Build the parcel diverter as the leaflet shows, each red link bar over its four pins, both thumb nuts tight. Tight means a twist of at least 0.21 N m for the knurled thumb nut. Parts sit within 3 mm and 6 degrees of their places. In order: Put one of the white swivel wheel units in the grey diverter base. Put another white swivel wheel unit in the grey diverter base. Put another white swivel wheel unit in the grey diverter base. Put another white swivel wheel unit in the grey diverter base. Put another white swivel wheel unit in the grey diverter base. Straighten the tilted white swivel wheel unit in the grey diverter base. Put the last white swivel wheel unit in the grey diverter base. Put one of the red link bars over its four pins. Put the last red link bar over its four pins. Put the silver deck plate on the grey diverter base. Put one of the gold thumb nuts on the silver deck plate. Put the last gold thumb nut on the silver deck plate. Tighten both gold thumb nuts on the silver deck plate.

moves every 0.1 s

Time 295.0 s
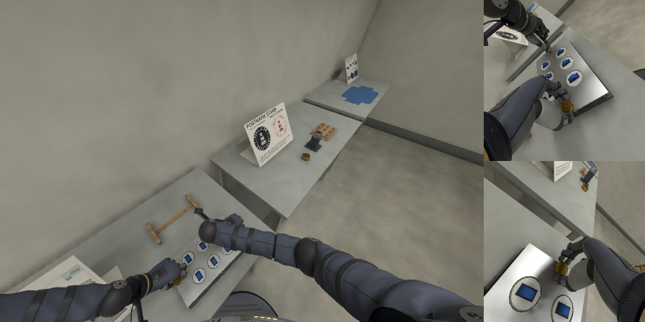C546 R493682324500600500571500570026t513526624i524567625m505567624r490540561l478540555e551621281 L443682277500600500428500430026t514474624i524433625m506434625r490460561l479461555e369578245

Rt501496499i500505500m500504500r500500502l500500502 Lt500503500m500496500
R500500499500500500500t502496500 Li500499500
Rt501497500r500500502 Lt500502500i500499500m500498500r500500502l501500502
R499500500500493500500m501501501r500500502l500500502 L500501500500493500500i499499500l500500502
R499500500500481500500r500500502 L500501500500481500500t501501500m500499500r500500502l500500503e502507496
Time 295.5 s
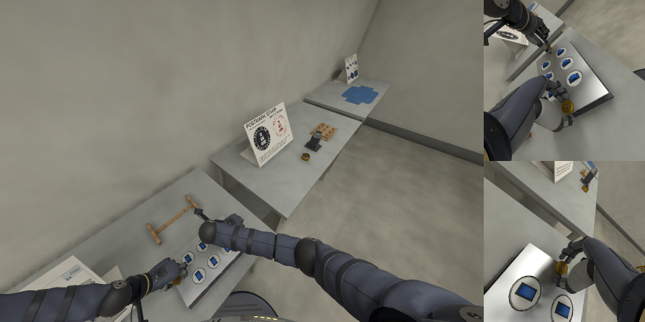C546 R492682324500600500568500573035t515521624i524572625m506571625r490540563l478540557e551622281 L443682277500600500431500428033t514478624i524430625m506429625r490460563l479461556e369579244

R500500500500467500500i499500500r500500502 L501500500500467500500i500499500r500500502
R501499500500453500500r500500502l501500501e544488518 L502499500500453500500m500499500l500500502
R501500500500445500500 L502499500501445500500r500500502
R501500500499442500500e549474523 L500500500501442501500l500500501e522542496
R500500500499441500500t500504501i500496501m500495500l500499501 L499500500500441501500t500495500i500504500m500504500
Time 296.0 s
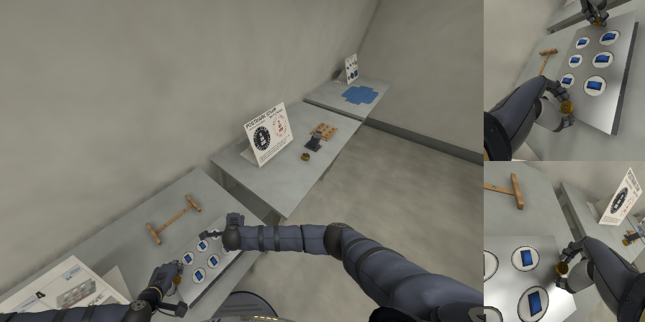C546 R492682324501600500487500599035t515521624i523572625m506571625r490540566l479540559e573614290 L442682277501600500511500401035t515478624i524429625m506428625r490460565l479461559e375594241

R500500500499441501500e535461528 L499500500499441501500
R500499500499448501500t500505500i500495500m500495500 L500501498499448501500i500504500m500504500
R500498501500460501500t500502500i500498500m500499500 L500501499500460501500t500501500i500504500m500504500
R500499500500482501500t501511497i500494498m500495498r500500499l500500499 L500500500t501496499i499501500m500501500
R500500500499508501500t502522493i499489497m499490496r500500497l501500497 L500500500500508501500t502484496i499506499m500506498r500499498l500500498e496496505
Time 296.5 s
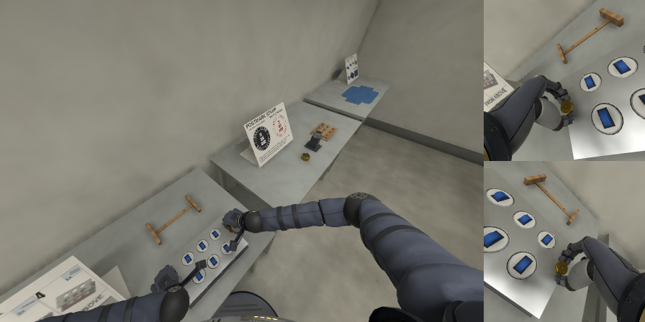C546 R492682324501600501420500561026t515525625i523567626m506566625r490540566l479539560e583598302 L442682277500600500579500439026t515475624i524434625m506434625r490460566l479461559e389611238

R499500500499530500500t503529489i498485495m499486494e496525482 L500500500500531500500t503471490i498512496m500512495r500500497
R499500500500547500500t503527490i498487496r500500497l501501497 L499500501500547500500t503467487i498516494m500515493l501500497
R499500500501556500500t503526491m500487495r500500497l501500497e472538472 L499500501500556500500i498515495r500500497
R499499501501559500500t503524491m500488495r500500497l500500498 L500500501500559500500m500515494r500500497l501499498
R499500501501560500500t503522493i498488497m500489496r500500497l500500498e452528476 L500500501500559500500t502471489i498513496m499513495l501499498
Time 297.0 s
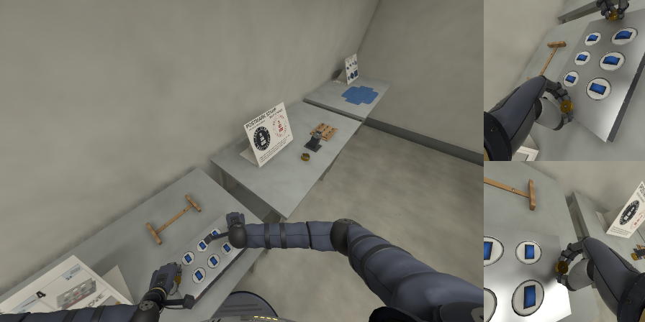C545 R492682324500600500493500600021t514528624i524565625m506565625r491540561l479539555e573615289 L443683277499600500506500400021t516471624i524436625m506435624r491460561l479460556e375593242

R500499501500560500500t503519494i498491497m500491497r500500497l500500498 L500500501500559500500t502474491i498512497m499512496r500500497l500500498
R500499500500552499500t502510498i499496499m500496499r500500499l500500499 L500500501500553499500t501486496i499506498m500506498r500500499l500500499
R500500500500541499500t500501500i500500499m500499500r500500502l500500501 L500499501500541499500t500499500i500500499m501500500r500500501l500500501
R500499500500520499500t500499500i500501500m500501500r500500502e480501496 L500500501500519499500t500501500i500499500m501498500
R501499500500493499500t500498500i500502500m500503500 L501500501500493499500t499502500i500498500m500497500
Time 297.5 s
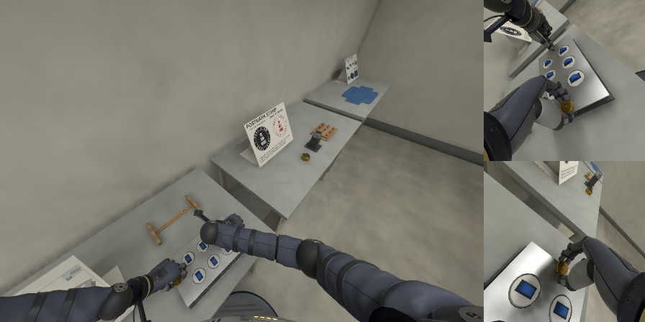C546 R493682324500600500567500574024t513527624i524566625m506566625r491540560l479539554e552622280 L443683277500600500433500426024t517474624i524434625m506434625r491460561l479460555e370579244

R501499500501470500500t501497499i500503500m500503499 L501500500500470500500t499503499i500497500m500496499e504513496
R500500500500453500500t501495500i500505500m500505500r500500502l500500501e545489517 L501499500500453500500t499505500i500495500m500496500r500500502l500500501
R501500500500444500500i500504500l500500503 L501499500500444500500i500495500l500501502
R501500500500442500500t500498500r500500502e550474523 L500500500500441500500t500502500i499497500m500498501r499499503l500501503
R500500500499441500500t500506500i500496500m500495500r499501504l500500504 L500500500500441501500t500495501i499503501m500503501r499500504l500501503
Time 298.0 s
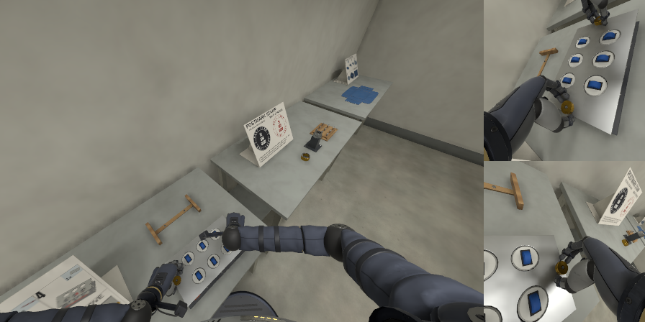C546 R492682324501600501488499599035t515522624i524571625m506571625r491540563l479539557e573614290 L442682277501600500512500401035t515479624i524428625m506430625r491460563l479461557e375594241

R499500500499441501500t500506500m500495500e535462528 L500500500500442501500i500503501
R500499500499448501500m500495500 L500501499500448501500t500495500i500504500m500505500
R500498500499460501500t500499500m500499500r500500501 L500501499500460501500t500497499i500501500m500501500e527529498
R500499501t501512497i499495499m500494498r500500499l501500499 Lt501489497i499504499m500503499r500499499l500499499
R500500501500508501500t503525492i498489497m500488495r500500497l501500497 L500500501499507501500t502479494i499509498m500508497r500500497l501499498
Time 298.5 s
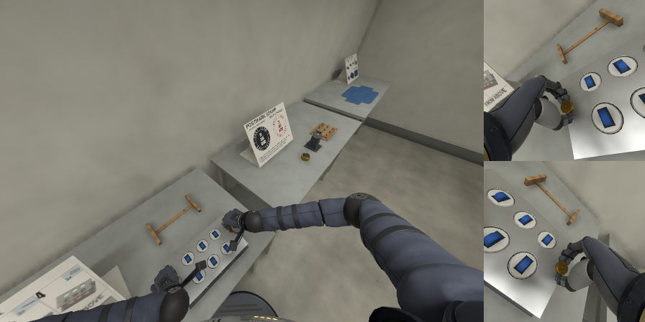C546 R492682324500600500420500560024t515527624i524566625m506566625r490540566l479539559e583598302 L442683277500600501579500439025t515473624i523433625m506434625r490460566l478461559e388611239

R499500499500531500500t503526491i498489497e497528479 L500500501499530500500t504469488i498515495m499514494l501500497
R499500500500547500500t503524492r500500497l501500497 L499499501500548500500t504467487i498515495m499514494r500500497l501500497
R499500501500556500500t503525491i498488496m499488495r500500497e472538472 L499499501501557500500m500514494r500500497
R499500501501559500500t503526490m499487494l500500498 L499500501500559500500t503470489r500500497l501500498
R499500501501560500500t503525491m499488495r500500497l500500498e452528476 L500500501500559500500t502473490i499512497m500511496r500500497l500500498
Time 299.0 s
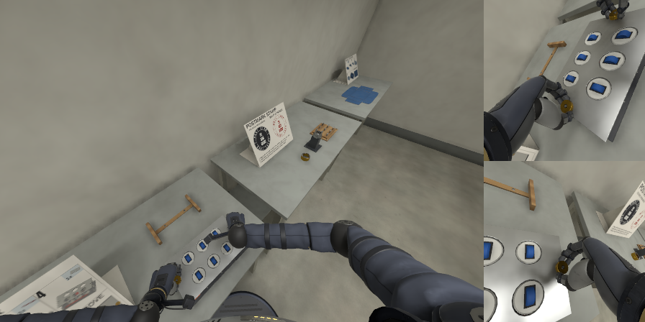C545 R492682324500600500492500600021t514529624i523565625m506565624r490540561l479539555e573616288 L443683277499600500506500400021t516471624i523435625m506436624r490460561l479461555e375593241

R500500501500560500500t503523492i499490497m500489496l500500498 L501500501500559499500t501476492i499510497m500509497l500500498
R501500501500553499500t502512497i499495499m500494498r500500499l500500499 L501499501499553499500t500488497i499505499m500505499r500500499l500500499
R501500500500541499500t501500500i499500500m501500500r500500502l500500501e460505490 L501499501500541499500t501500500i499500500m501500500r500500502l500500501
R501500500501519499500t500499500i500501500m500501500r500500502 Lt500501500i500499500m500499500r500500502
R501500500501492499500t500498500i500502500m500503500e506496507 L501499500500493500500t500502500i500497500m500497500
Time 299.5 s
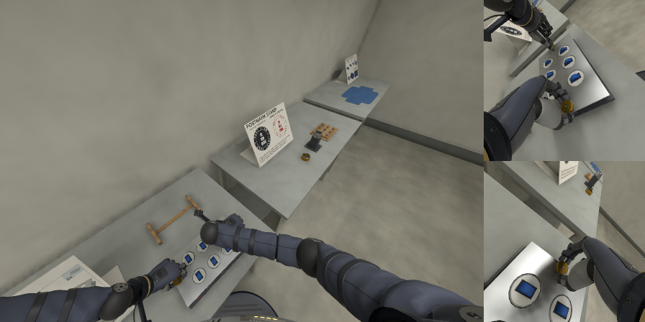C546 R493682324500600500567500575024t514527624i523567625m506566625r490540561l478539555e552622281 L443683277500600500433500426025t516474625i523434625m506435625r490460561l478460554e370580244

R501499500500470500500t500497500i500504500m500504500 L501500500500470500500t499502500i500496500m500496500e504513495
R501499501500453500500t500497500 L501500500500453500500t500505500i500495500m500495500r500500501l501500501
R500500500500444500500i500501500e550481520 L501499500500445500500t500504500r500500502l501501502
R500500500499442500500 L501500500500442500500i500499500l501501503
R500500500499441500500t501505500i500496500m500496500r500500505l500500505e543468525 L500500500500441500500t499494500i500504500m500504500r500499504l500500504e528546497
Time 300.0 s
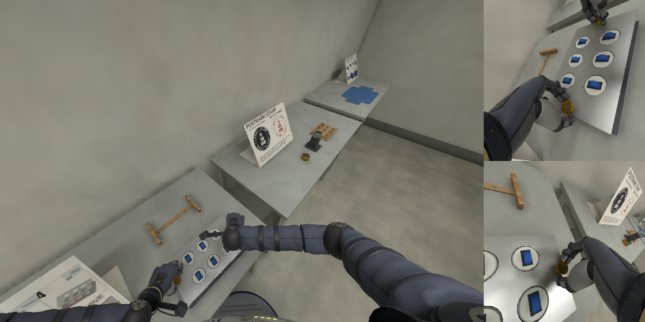C546 R492683324501600500488500599031t514524624i523570625m506570625r490540561l478540555e573614290 L443683277501600500511500401035t515478624i523428625m506429625r490461563l479461557e376594241

R500499499499441501500t501505500 L500500499500441501500
R500499500500448501500i500496500m500496500e522461528 L500500499500448501500t500494500i500504500m500504500
R500498500500460501500t500504499i500499500 L500501499500460501500t501500500i500504500m500503500
Rt500518495i499493498m500493497r500501498l501500498 Lt502490497i500503499m500503499r500500499l500500499
R499499501499507501500t502529489i498486496m500487495r500500497 L500500501499508501500t503477492i499509497m500509496r500500497l500500497
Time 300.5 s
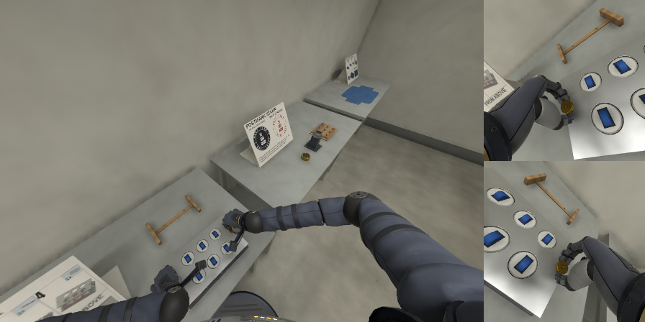C546 R492682323501600500420500560023t516528624i524567625m506566625r490540566l479539559e583597302 L442682277500600501579500439025t515474624i523434625m506434625r490460566l479461559e389611238

R498500500500530501500t501524491i499488496m500490495r500500497l501500497 L500500500500531501500t504467487i498513495m500513494l501500497e481479507
R499499501500547500500t502524491m500490496r500500497l501500497e486538472 L499500501500547500500t503469488i498514496m500513494r500500497
R499499501500556500500t503526490i498488496m499488495r500500497e472538473 L499499502500556500500t503468487i498515495m499515494r500500497l501499498
R499500502501559500500t504526490i497487496m499487495r500500497l500500498 L500499502500559499500t502469487m499514494l500500498
R500500502501560500500t504525491i498488496r500500497l500500498e452529476 L500500501500559499500t502471489i499513496m500512495r500500497l500500498
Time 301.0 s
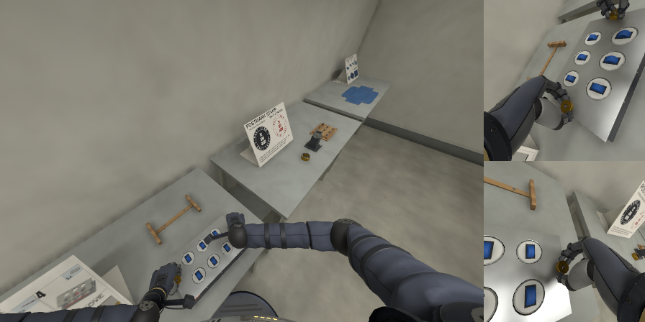C545 R492683324500600499492501600021t514530624i524565625m505566624r490540561l479540555e573615289 L443683277500600500506500400021t516471624i523435624m505436624r490460561l479460555e375593242

R501499502501560500500t504523492i498489497m500490496l500500498 L501500501500559500500t501474491i499511497m501510496r500500497l500500498
R501499501501553499500t501512496i499494498m500495498r500500499l500500499 L501499501500553500500t501487496i499505498m500505498r500500499l500500499
R501499501500541499500t499500500i499500500m500501500r500500502l500500501e459506488 L501499500500541499500t501500500i499500500m499500500r500500502l500500501
R501499501500526499500t499499500i500501500m500502500r500500502 L501499500500526499500t500501500i499499500m499499500r500500502
R502499500500511499500t500498500i500503500m500503500 L501499500500512499500t500502500i500498500m500498500
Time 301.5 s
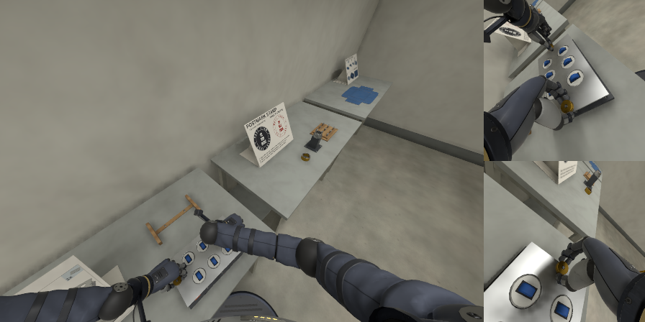C546 R493683324500600500570500572025t513527624i524566625m505567625r491540560l479540555e551622280 L443683277500600500430500429024t516473624i523434625m505435624r491460561l479460555e370579245

Rt501498500i500504500m500504500 Lt499503500i500497500m500496500
Rt501498499i500504500m500502500 Lt499505500i500495500m500495500r500500501l500500501
Ri500501500 Lm501496501r500500502l500500502
R499500500500493500500 L500500501500493500500t499502500i500498501
R499500500500482500500t500498500r500500501l501500501 L500500501500481500500r500500502l500500502
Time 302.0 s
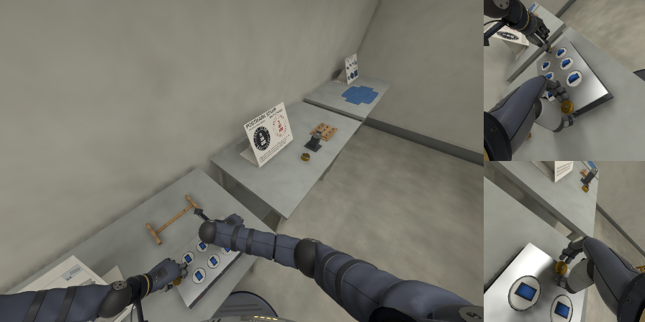C546 R492682324500600500568500573030t514524623i524570625m505570625r491540561l479540555e551622281 L443683277500600500431500428035t515479624i523428625m506429625r491460563l478460557e369579244

R500500501500467500500t500498501i500501500m501501500r500500502l500500502 L501500500500467500500m500499500r500500502e505515495
R501500500500453501500l500499503e546488518 L501500500500453500500l500500502
R501500500500445501500t501499501m501502501r500500502 L502500500500445500500r499500502
R501500500500442500500r500500502l500500502e550475523 L501500500500442501500
R500500499499441500500t501505500i500497500m500496500r499501503l500500502 L500500500500441501500t500495500i500506500m500505500
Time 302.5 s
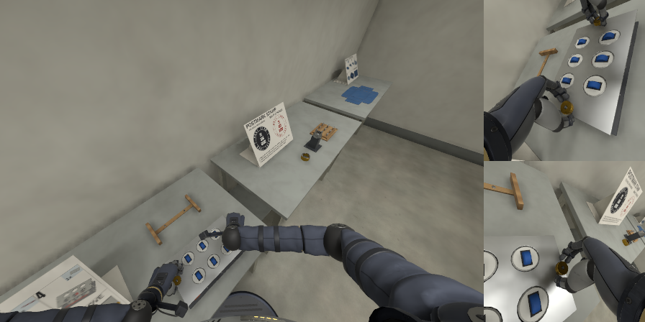C546 R492682324501600501488499599034t515522624i524571625m506572625r491540564l479539558e573614290 L443682277501600500511500401035t515478624i523428626m506428625r490460565l478460559e375594241

R500500499499441500500m500495500e535462528 L499500499500441501500
R500499500499448501500t500505500i500497501m500495500 L499500499499448501500t500495500i500506500m500505500
R500499501499460501500t500504500i500497500m500496500r500500501 L500500499499460501500t501498499i500502499m500501499e527528498
R500499501t500499500i500499500m500499500 L500500500500481501500t502487497i500507498m500505498r500500499l501500499
R499499501500507501500t501512497i499495499m500494498r500500499l501500499 L500501500500508501500t503476492i499512496m500510496r500500497l501500497
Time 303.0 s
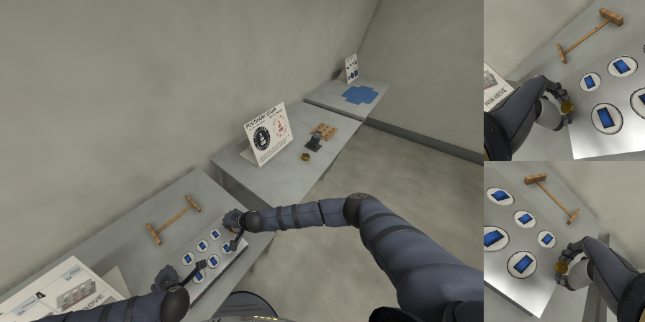C546 R492683324501600500420500560025t516526625i524567625m506566625r490540566l478539560e583598301 L442683277500600500579500439024t515473624i524435625m506434624r490460566l478460559e389611238

R499499499500531501500t502525492i499490497m499489496r500500497l501500497e497527480 L500500500500531500500t502478493
R499499499500548501500t503532488i498487496m499486494 L499500501500547500500t502477492i498512496r500500497
R499499501500556500500t504528489r500500497l501500497e472539471 L500500501500556500500t502475491i498513496m500510496r500500497l501499498
R499499501500559500500t504527490i498487496m500486494r500500497l501501497 L500500501500559500500t502473489i497514495m500511495l501499498
R499500502501559500500t503524492m500487495e452528477 L500500501500559499500t502473490r500500497l500500498
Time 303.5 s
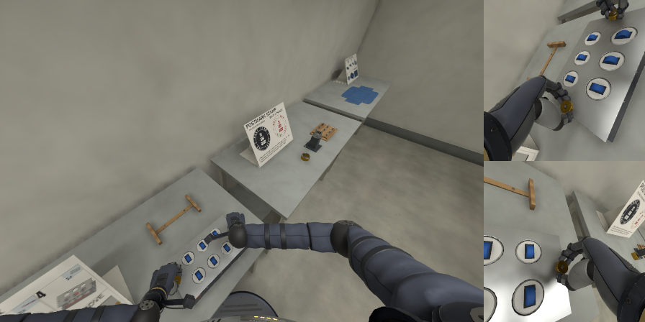C545 R492683324500600499493501600021t515529624i524566625m506565625r490540562l479539556e573616288 L443683277499600500506500400021t515472623i524436625m506435624r490460561l479460555e375594241

R500499501501559499500t503521493i499489497m500489496r500500497l500500498 L500500501500559499500t502475491i498513496m500510496r500499497l500500498
R500499501501553499500t502511497i499495499m500495498r500500499 L500499501500552499500t501487496i499506498m500505498r500500499l500500499e487468510
R500500500500541499500t501501500i500501500m499500500r500500501l500500501e459505490 L500499501500540499500t500499500i501500500m500500501r500500502l500500501
Rt501499500i499502500m500502500 Lt500501500i500498500m500498500
R501499500500494500500t501498500i499503500m500502500e506496507 L501500501500493500500t499502500i500498500m500497500
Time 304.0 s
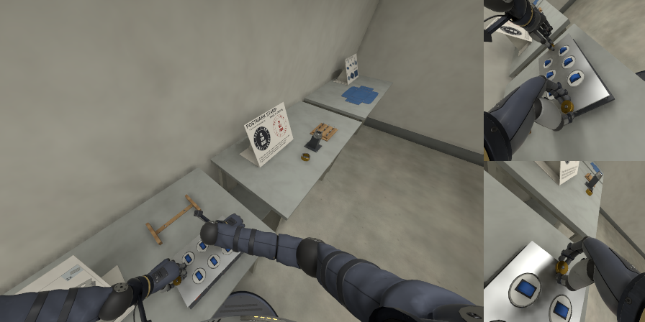C546 R493683324500600500566500575025t513527624i524567625m506567625r490540561l479540555e552622281 L443683277500600500433500426025t516474624i524435625m506434624r490460561l478460554e370579245

R501499500501470500500t501497500i500504500m500503500 L501500500500470500500t499503500i500497500m500496500
R501499501500453500500t501495500i500505500m500504500r500500502l500500501 L502499500500453500500i500497500
R500500500500444500500i500502500l500500502e550481521 L502499500500445500500t500502500
R500500500500442500500r500500502l500499502 L500500500500442500500i500498500l501500501
R500500500499442500500t500506500i500495500m501495500r500500503l500500503e543468525 L500501500500441500500t500495500i500504500m500503501r500500505l501501505e528545497
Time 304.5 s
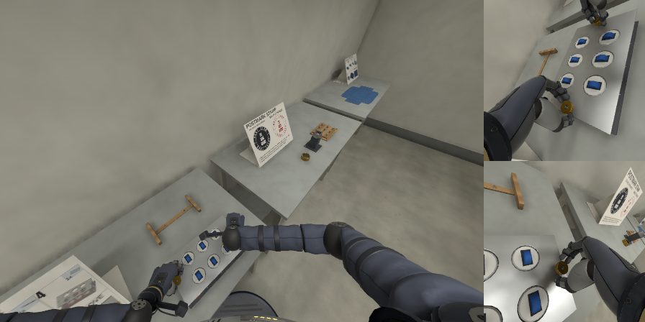C545 R492683324501600501498499600034t515522624i524572625m506571625r490540563l479539557e573614290 L443682277500600500500500400031t515477624i524431625m506431624r490460561l478460555e376594241

R500500500499441501500t500506500r500500503 L500501500500441501500t500496501
R500499500499448501500i500495500m500495500e522460528 L500500499500448501500t500496500m500504500
R500499500500460501500t500501500i500501500m500499500 L500500499500460501500i499500500m500501500
R500499501500481501500t500513496i499495498m499493497r500500499l501500499 Lt502485495i498506498m500506497r500500498l500500498
R500499501500507501500t501524492i499489497m499489495r500500497l501500497 L500501500499508501500t503474491i498512496m499512495r500500497
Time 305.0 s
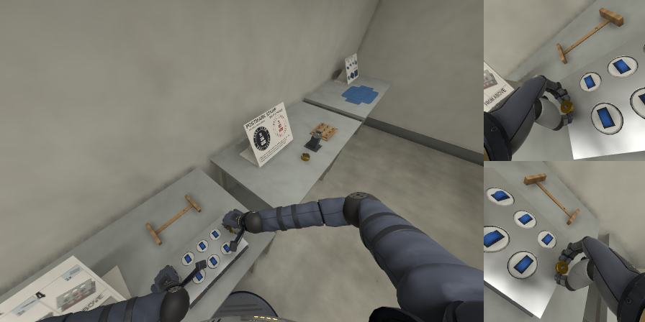C546 R492683324500600501420500560024t516527624i523567625m506566625r490540566l479539559e583597302 L442683277500600500579500439024t514473624i523434625m506434625r490460565l479461559e389611238

R499499500500530500500t502529489i498486496m499486494e497526481 L500500500500531501500t504470489i498515495m499514494r500500497l501500497e481480507
R499499500500547500500t504530488i498486496m500486494r500500497l501500497 L500500501500547500500t503469488i498517495m500515494r500500497l501499497
R499499501500556500500i498486496m500485494r500500497e473538472 L500500501500556499500t503469487r500500497
R500499501500559500500t506528489i498487496r500500497l500500498 L500499501500559499500t502470488i498515495m500513495r500500497l500500498
R500499501501559500500t508525491i498489497m499486495r500500497l500500498e452528477 L501500501500559500500t501473490i498513496m499511496r500500497l500500498
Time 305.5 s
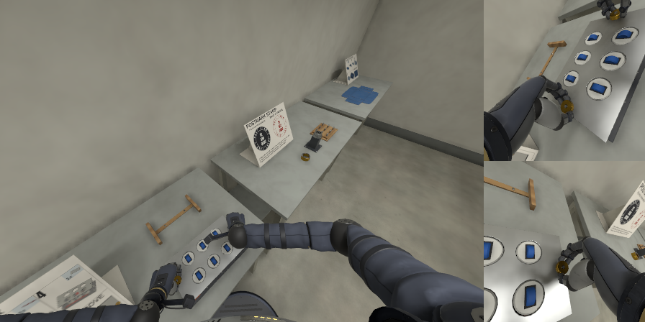C545 R492683324500600499482501598021t510529623i524565625m506566625r490540561l479540555e573615289 L443683277500600500517500402021t516472624i524436625m506436624r490460561l479460555e375593241

R500499501501559500500t511521493i498491497m500489496r500500497l500500498 L502500501500560500500t498478493i498511497m500508497l500500498
R501499501500553499500t506511498i499496499m500494498r500500499l500500499 L502500500500554499500t497488497i500506499m501503499r500500499l500500499
R502500500500541499500t501500500i500501500m500499499r500500502l500500501e459506489 L502500499500541499500t496500500i501501500m501499500r500500502l500500501
R501500499500526499500t501499500i500502500m499500499r500500502 Lt496502500i500498500m500498500r500500502
Rt502497500i500503500m500503500 L501499500499494499500t496503500i500497500m500497500
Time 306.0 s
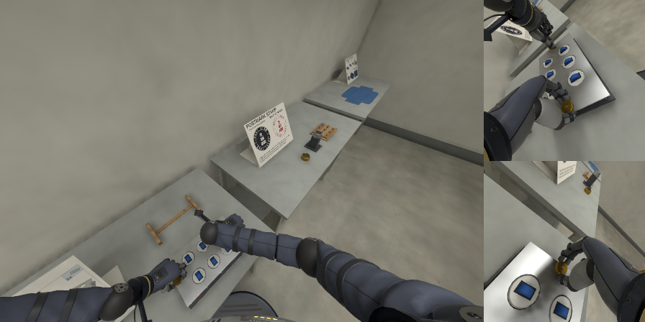C546 R493683324500600500570500571022t506528623i525566625m506566625r491540561l479540554e551622281 L443683277499600501433500426024t520474624i524434626m506435624r490460560l478460554e369580244

R499499500500502500500t502497500i500504500m500505500 L500500500499471499500t498503500i500496500m500496500e504512495
Rt503494500i500505500m500505500r500500502l500500502 L500500500500453500500t498504500i500495500m501495500r500500501l500500502
Rt505495500i499503500l500500503 L501499500501444500500t498493499i499504499m501501500r500500505l500501505
Rt505497501r500500502 L501499500501442500500t499479495i499512497m500509498r500499503l501501503e522542496
Rt504499501r500500502l500500502 L500500500500448501500t502467489i498518495m499515495r500499499l501500499
